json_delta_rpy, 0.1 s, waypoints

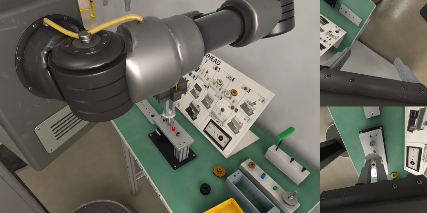R 397 -186 1013, 0 0 -100, 91 -41 0, 14. L 583 189 1256, 0 0 -100, 0 100 0, 110. Base. Camera -92 -473 1554, 61 41 -68, 55 -83 0

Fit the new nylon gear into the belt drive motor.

{"right": {"position": {"x": 1.2, "y": 0.7, "z": -6.6}, "rotation": {"roll": 0.0, "pitch": -0.1, "yaw": 0.0}, "grip": 0.00}, "left": {"position": {"x": -0.3, "y": -0.3, "z": 0.0}}}
